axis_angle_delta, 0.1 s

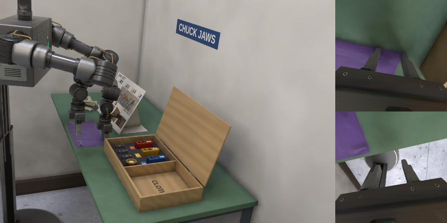R 318 -110 132, 0 0 -100, 35 -94 0, 50. L 443 48 14, 1 0 -100, 34 -94 0, 50. Base. Camera 548 -1688 880, 12 93 -35, 99 -8 12

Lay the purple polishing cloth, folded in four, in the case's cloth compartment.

right position: 0.0 0.0 0.0
left position: 0.0 0.1 -0.2; rotation: -0.74 -0.48 0.47 0.1; gripper: 4.7
